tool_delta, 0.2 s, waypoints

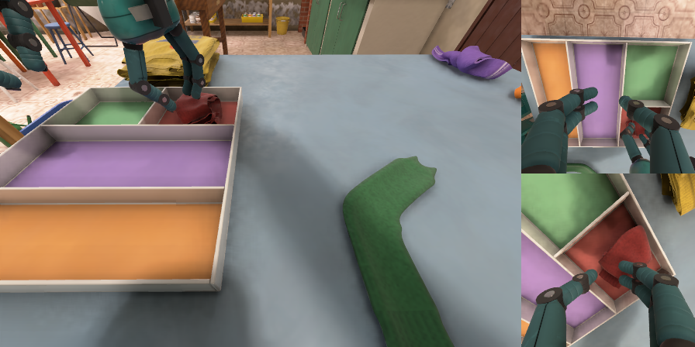R -138 152 311, 7 99 10, 57 -12 82, 30, tips 0 -24 145, 12 23 146, -12 23 147. L -273 75 223, 0 100 1, 3 -1 100, 30, tips 0 24 146, 12 -23 147, -12 -22 147. Base. Head 0 49. Camera 213, 0 75 66, 100 0 0

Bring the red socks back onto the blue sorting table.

R501499504500500499499t500500500i500501500m500501500 L500500499499499501501t500500500i500500500m500500500 B500500500
